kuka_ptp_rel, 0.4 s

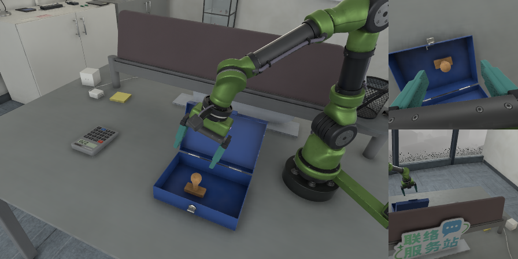R joints 7 5 0 115 -19 52 117, 392 -63 933, 26 -10 -96, 67 -69 25, 94. Camera 595 365 1348, -33 -74 -59, -93 37 6

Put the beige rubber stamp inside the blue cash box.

PTP_REL {A1 -0.10, A2 0.00, A3 0.06, A4 -0.55, A5 -0.21, A6 0.67, A7 -0.07}
